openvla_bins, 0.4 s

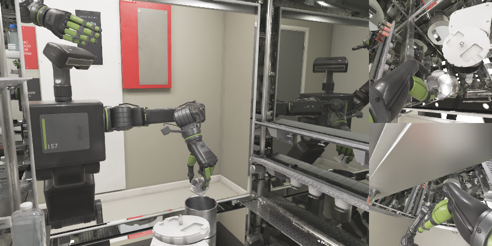R -270 -277 801, 85 24 47, 39 32 -86, 96, tips 15 -12 123, 21 106 124, 4 106 125, -13 107 122, -28 104 102. L 45 196 866, -11 95 28, -69 -27 67, 24, tips 16 -20 124, 14 -72 126, 7 -45 63, -10 -43 56, -22 -42 51. Camera 1359, 0 -99 -17

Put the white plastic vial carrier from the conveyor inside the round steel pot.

128 128 129 128 128 128 255 128 128 128 128 128 128 128 128 128 128 128 128 128 128 128 127 136 130 128 128 128 22 127 128 128 128 128 128 128 128 128 128 128 128 128 128 128
